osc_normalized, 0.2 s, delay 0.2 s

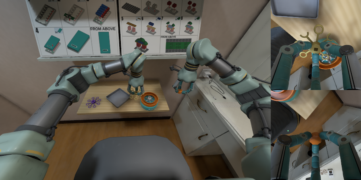R 488 -297 160, -1 0 -100, 22 -98 0, 23, tips 0 -20 145, 16 9 146, -18 9 145. L 525 -31 121, 11 0 -99, 97 -21 11, 23, tips 0 19 146, 17 -10 146, -17 -10 146. Base. Head -3 44. Camera 109 -6 545, 71 -3 -70, -5 -100 0

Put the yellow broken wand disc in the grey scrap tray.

[0.000, 0.000, 0.000, 0.000, 0.000, 0.000, 0.89, 0.000, 0.000, 0.000, 0.000, 0.000, 0.000, 0.000, 0.000, 0.000, 0.040, 0.144, -0.053, -0.012, -0.066, 0.061, 0.88, 0.000, 0.000, 0.000, 0.000, 0.000, 0.000, 0.000, 0.000, 0.000, 0.000, 0.000, 0.000, 0.000, 0.000]
